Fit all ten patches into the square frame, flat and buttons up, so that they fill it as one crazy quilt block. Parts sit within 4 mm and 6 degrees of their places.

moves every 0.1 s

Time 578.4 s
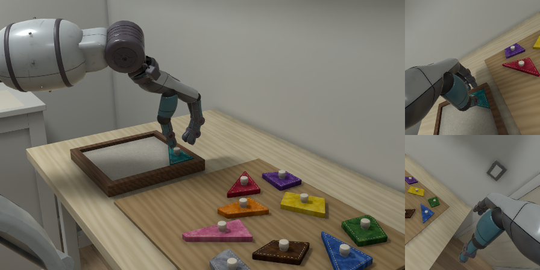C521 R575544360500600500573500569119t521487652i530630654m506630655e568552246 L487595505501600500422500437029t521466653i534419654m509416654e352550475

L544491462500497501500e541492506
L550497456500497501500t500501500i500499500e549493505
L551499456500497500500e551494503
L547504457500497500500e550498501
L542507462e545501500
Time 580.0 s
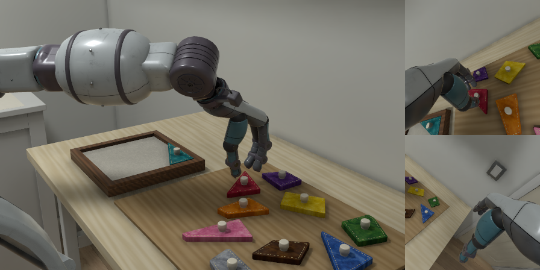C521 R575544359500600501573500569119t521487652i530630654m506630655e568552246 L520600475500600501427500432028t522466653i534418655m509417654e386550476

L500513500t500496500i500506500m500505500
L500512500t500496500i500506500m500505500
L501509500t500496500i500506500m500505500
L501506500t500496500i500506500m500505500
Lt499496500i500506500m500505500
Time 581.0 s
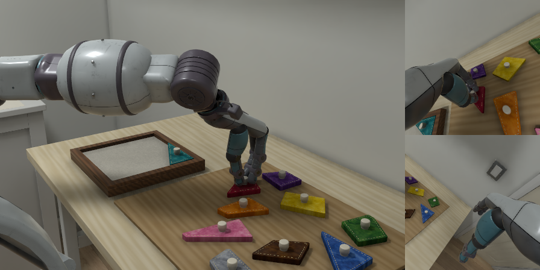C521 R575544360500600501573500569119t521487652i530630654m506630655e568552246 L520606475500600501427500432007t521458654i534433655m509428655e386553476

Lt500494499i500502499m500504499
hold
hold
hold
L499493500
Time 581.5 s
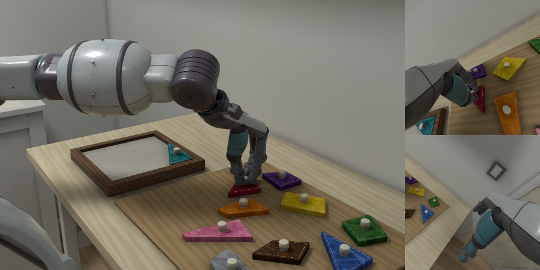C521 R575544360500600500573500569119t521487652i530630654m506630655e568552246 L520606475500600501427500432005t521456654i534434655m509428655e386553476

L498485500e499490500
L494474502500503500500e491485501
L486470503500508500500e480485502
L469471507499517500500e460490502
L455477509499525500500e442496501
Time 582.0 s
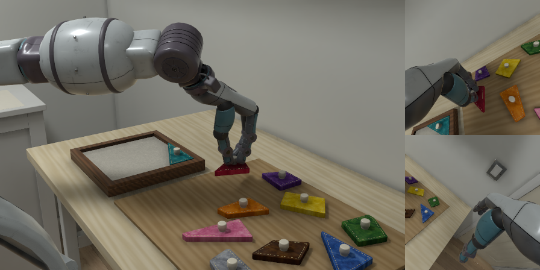C521 R576544359500600501573500569119t521487652i530630654m506630655e568552246 L512593477500600501417500444005t521456654i534434655m509428655e378548477

L445486512499530500500m500505498e435502498
L442496511499532500500t501494498e437507495
L442499511499533500500e441507492
L441500511499533500500e447509490
L442500511499533500500t500494498e454509489
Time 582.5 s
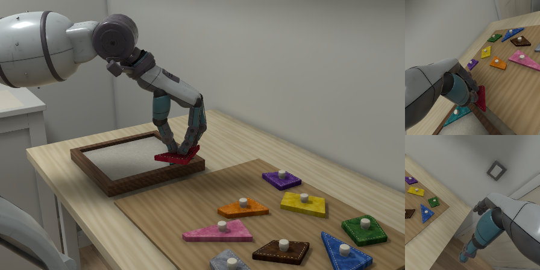C521 R575544360500600501573500569119t521487652i530630654m506630655e568552246 L483590483501600501400501497004t522456653i534434655m509429655e348550474

L443501510499533501500e463509490
L447502508499531501500e471508491
L452502507498529501500e479507493
L459503507498524501500e484505494
L466508505499520501500e490506496
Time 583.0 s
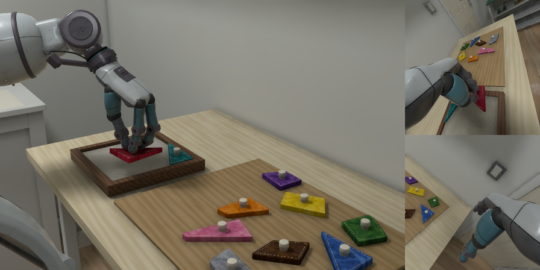C521 R575544360500600501573500569119t521487652i530630654m506630655e568552246 L459591486501600501410501544004t522456653i534434655m509429655e332554469

L477511504499513501500e493504497
L487514502499507502500
L495511501
L498506499500501501500t499496499m499504498
hold
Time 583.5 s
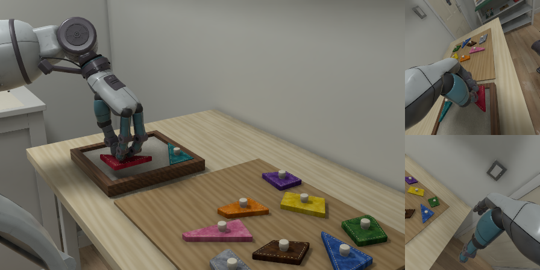C521 R575544360500600500573500569119t521487652i530630654m506630655e568552246 L454596487500600500415500552004t522456653i534434655m509429655e329555468

hold
hold
hold
L500506499500504500500
L499511499500508500500
L499514499
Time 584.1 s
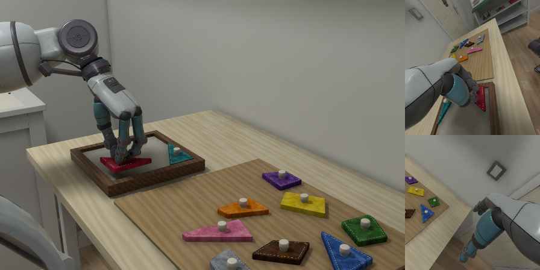C521 R575544359500600501573500569119t521487652i530630654m506630655e568552246 L454598487500600500418500557004t522457653i534434655m509429655e330556469

L500512499
L500510498500501501500
L500506497
L499503496
L499502496t498495499
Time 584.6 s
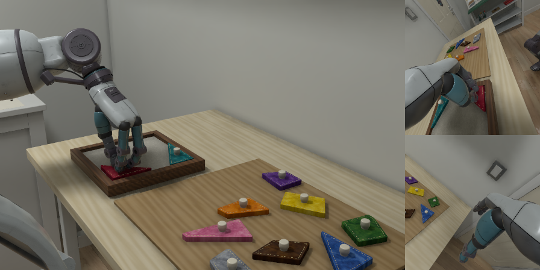C521 R575544360500600500573500569119t521487652i530630654m506630655e568552246 L454602486500600500419500559004t522457653i534434655m509429655e330558469

L499503497
L499504498
hold
L500502499t499494498
Lm500504498
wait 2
L500501500t500497499m500502499
L500500500t500500501m500500501
Lt500501500i500499500m500499500
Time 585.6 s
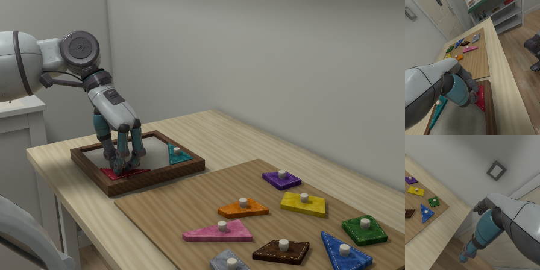C521 R575544360500600500573500569119t521487652i530630654m506630655e568552246 L453603485500600500419500559006t521458654i534435654m509429655e330558468

Lm500499500
Lt500501499i500498500m500499499
L500499500i500498500m500498500
L499493499t500505500i500494500m500494500
L500486498t500507500i500487500m500490500
L506479491500502499500t500509500i500487500m500489500
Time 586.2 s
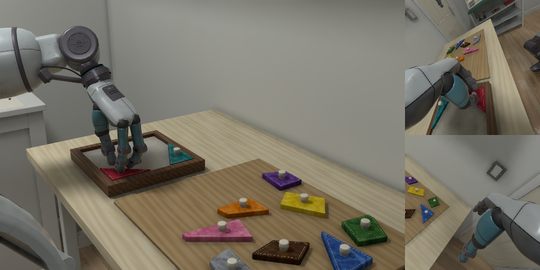C521 R575544360500600500573500569119t521487652i530630654m506630655e568552246 L453599484500600500419500559020t521464653i534426654m509421654e330558468

L514476482500504499500t500508500i500487500m500491500e511490505
L523482467500506500500t500504500m500496500e517491507
L530491455500508501500e525497509
L535499448500510501500e532502510
L538501447500510500500e536503510
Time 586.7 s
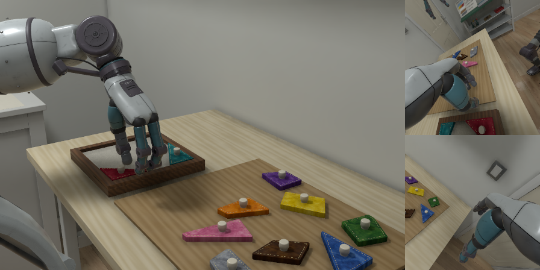C521 R575544360500600500573500569119t521487652i530630654m506630655e568552246 L467593464500600501428499569034t521469653i534416654m509415654e340556472

L539501446499510499500e541502510
L538500445499510499500e543502509
L538499446499510500500e547501508
L539497447500510500500e551500506
L538499447500510500500e553501504
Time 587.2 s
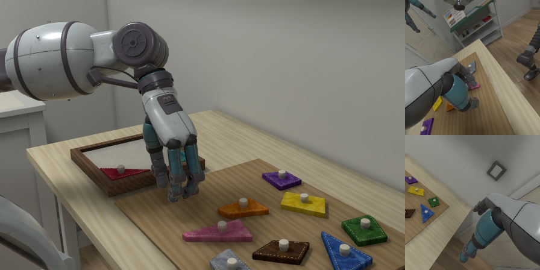C521 R575544360500600500573500569119t521487652i530630654m506630655e568552246 L486593437499600501441499581034t521469653i534416654m509415654e363556476

L537500446500511499500e553501502
L536501445499511499500e553501500
L536502445499510499500e555501497
L533504451499509499500e553502494
L528506459500508499500
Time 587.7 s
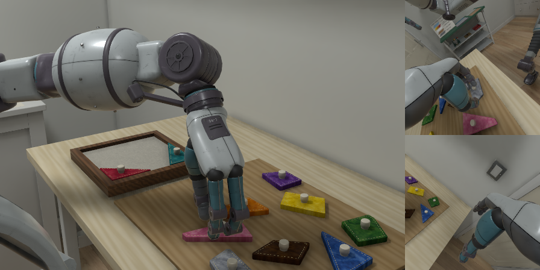C521 R575544359500600500573500569119t521487652i530630654m506630655e568552246 L504594411500600500456500590034t521469653i534415654m509415654e391556475

L520510470500506500500
L514513480500504500500
L508512490
L504507496
L501503499
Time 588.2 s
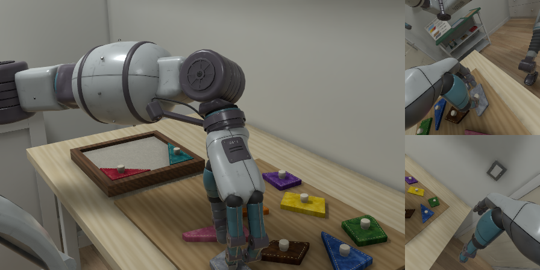C521 R575544360500600500573500569119t521487652i530630654m506630655e568552246 L509599403499600500461499592034t521469653i534415654m509415654e401559473

hold
hold
hold
L500503501t500495500i500503500m500503500
L500507501t500493500i500504500m500505500
L500512501
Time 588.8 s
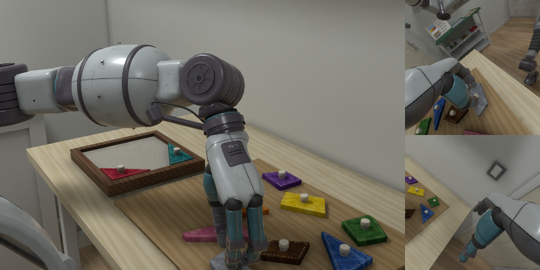C521 R575544360500600501573500569119t521487652i530630654m506630655e568552246 L509601403500600500461500592026t521464653i534418654m509418654e401560473

L500514501t500495500i500504500m500505500e498505500
L500513500t500495500i500504500m500505500e498504500
L500510500i500504500m500505500e498503500
Lt500495500i500504500m500505500
Lt500495500i500504500m500505500
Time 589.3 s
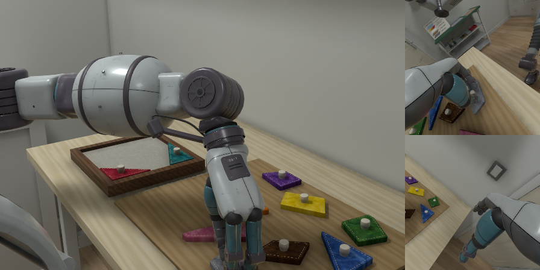C521 R575544360500600500573500569119t521487652i530630654m506630655e568552246 L509606403500600500461500592013t521458654i534424654m509426654e401562473

Lt500495500i500504500m500505500
L500500500t500497500i500504500m500502500
Lt500500499i500505500m500500499
Li500505500m500499499
Li500505500
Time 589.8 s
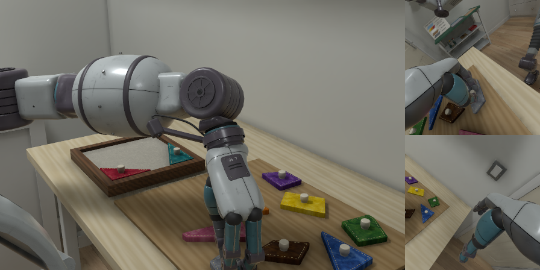C521 R575544360500600500573500569119t521487652i530630654m506630655e568552246 L509606403500600500461500592008t522457653i534430655m509426654e401562473

Li500505500
Lt500499500i499500500
Lt500496499i499500499m500502499
hold
L500496500i500501499
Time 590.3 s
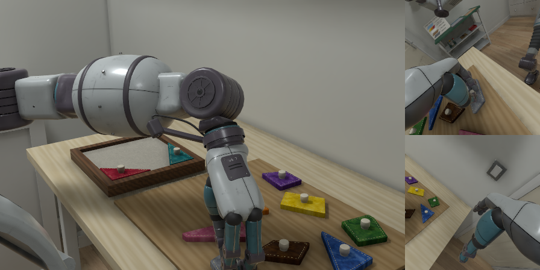C521 R575544360500600500573500569119t521487652i530630654m506630655e568552246 L509606403500600500461500592006t521456653i533432654m509426654e401562473

L500488500m500502500
L499478503500498500500
L496469508500494500500
L492468518500486500500e475479507
L488472529500477500500e460477509
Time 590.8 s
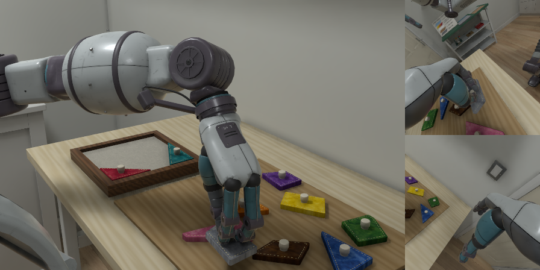C521 R576544359500600501573500569119t521487652i530630654m506630655e568552246 L507593408500600501449499586006t521456653i534432654m509427655e397556474

L485483538499470500500e451481508
L484493542499467499500m500502499
L483499543500466499500t500497499
L483501542500467500500
L483501541500467500500e456489499
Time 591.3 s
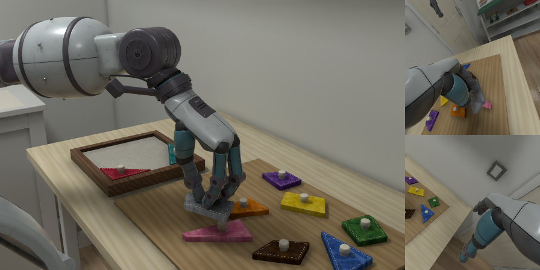C521 R575544360500600501573500569119t521487652i530630654m506630655e568552246 L499591429500600499410500544006t522456653i534432654m509427654e372550477

L484501540501467500500e460489498
L484500540501467500500e465489497
L484500540501467500500e471491496
L485500542501466500500e473493497
L485500542501466500500e478496497
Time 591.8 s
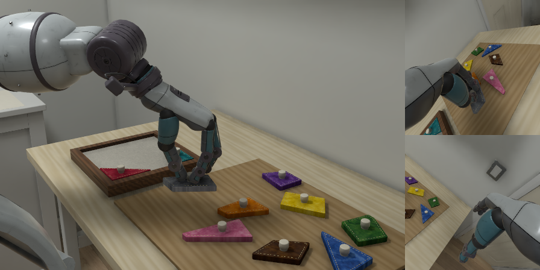C521 R575544359500600501573500569119t521487652i530630654m506630655e568552246 L491591450500600499401500486006t522456653i534432654m509427654e355545475

L485502542501466500500e485497497
L485499543501467500500
L483500542501467500500
L483499542501466501500
L484499541501466501500e502494500
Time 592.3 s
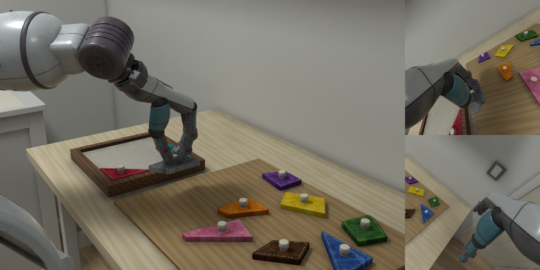C521 R575544359500600500573500569119t521487652i530630654m506630655e568552245 L483590471501600499426500433006t522456653i534432654m509427654e349544474

L485501541501466501500e504495501
L485502540501467501500e509495501
L485501541501467501500
L485500540501467502500
L485501538501469502500
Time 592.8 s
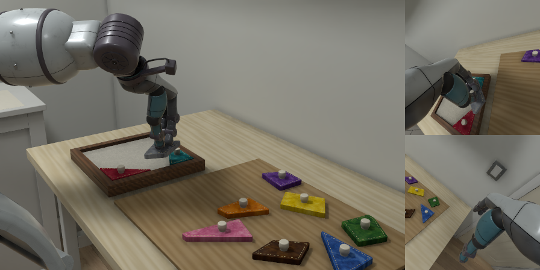C521 R575544359500600500573500569119t521487652i530630654m506630655e567551245 L476591490501600499469500405006t522456653i534432654m509427654e351542474

L487502534501472502500m500503498e514499503
L489503529501477501500e513496502
L493507522501483501500e513501502
L496509514501489501500e508502501
L497514505500494502500
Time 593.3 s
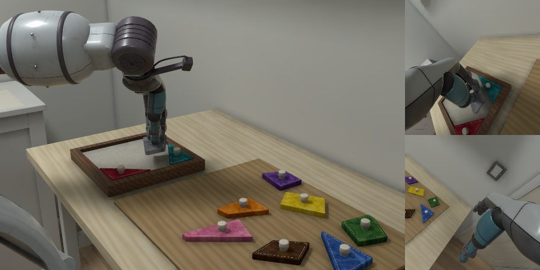C521 R575544360500600500573500569119t521487652i530630654m506630655e568552246 L471594504501600500506500400006t522456653i534432654m509427654e356543475

L499509502
Lt499498500m500502500
L501501499
hold
hold
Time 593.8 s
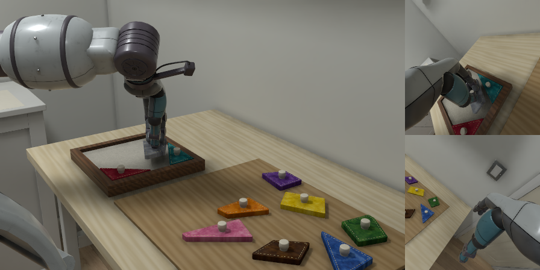C521 R575544360500600500573500569119t521487652i530630654m506630655e568551245 L471595504500600500507500400006t521456653i534433654m509427654e357544475

hold
L502504498500496500500
L504508496500493500500
L504511496
L501511499
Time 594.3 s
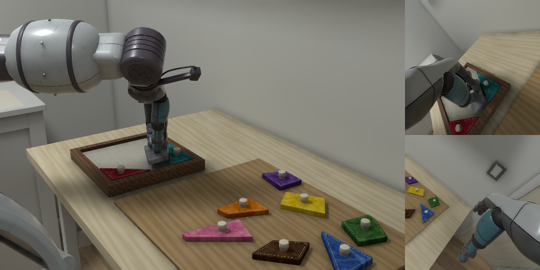C521 R575544360500600500573500569119t521487652i530630654m506630655e568551245 L472598503500600500513500401006t521456653i534433654m509427654e360545476

L500510500
L500508500
L501507500
L502506499
L503504497
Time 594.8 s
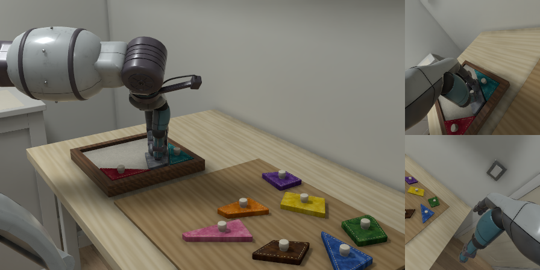C521 R575544360500600500573500569119t521487652i530630654m506630655e568551245 L473602503500600500513500401006t521456653i534433654m509427654e361547476

L503502496
L502502496
L501503498
hold
L501502499t500497499
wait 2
